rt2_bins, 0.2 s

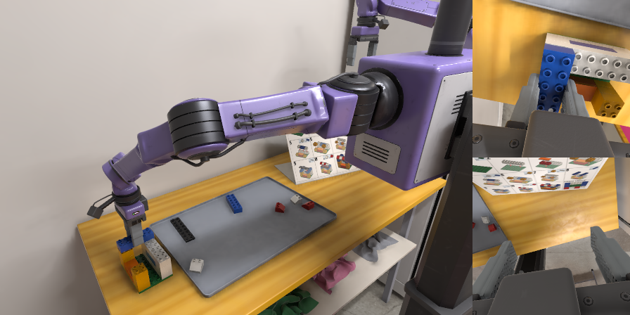R 495 -278 474, 0 0 -100, 0 -100 0, 94. L 389 643 87, 0 1 -100, -98 -19 0, 31. Base. Camera -330 700 640, 80 -42 -43, -47 -88 -2

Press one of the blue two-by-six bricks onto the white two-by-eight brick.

0 128 128 128 128 128 128 0 128 128 122 128 128 128 255 128 128 128
